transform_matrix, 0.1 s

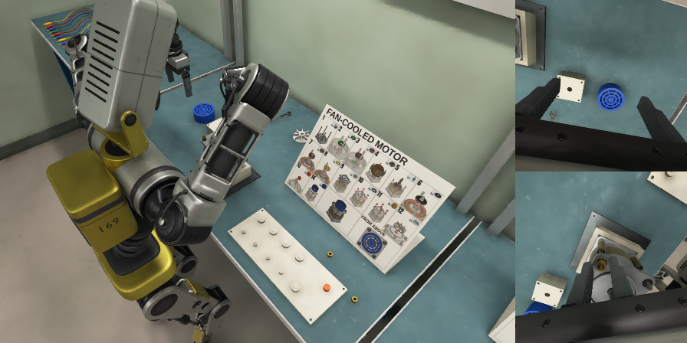R 377 30 177, 0 0 -100, -78 -62 0, 24. L 352 334 226, 0 -1 -100, 0 100 -1, 110. Base. Camera -79 -614 863, 43 53 -73, 77 -64 0
right matrix: 0.624 -0.781 0.002 0.377 -0.781 -0.624 0.002 0.030 0.000 -0.003 -1.000 0.177; gripper: 0.024
left matrix: -1.000 0.001 0.002 0.352 0.001 1.000 -0.005 0.334 -0.002 -0.005 -1.000 0.226; gripper: 0.110
base: 0.000 0.000 0.000

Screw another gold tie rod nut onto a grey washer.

right matrix: 0.645 -0.765 0.002 0.377 -0.765 -0.645 0.002 0.026 0.000 -0.003 -1.000 0.195
